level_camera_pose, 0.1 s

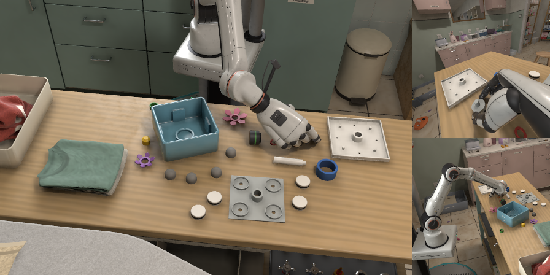R 328 1067 1065, 56 74 36, 54 1 -84, 22, tips 21 37 176, 22 97 178, 9 64 89, -15 61 80, -31 59 72. Camera 1087, 1 72 70, 100 -1 0
R582767516556574536554501416022t500500500i500500500m500500500r500500500l500500500

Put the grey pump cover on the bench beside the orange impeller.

Rt500499500i500501500l501500500
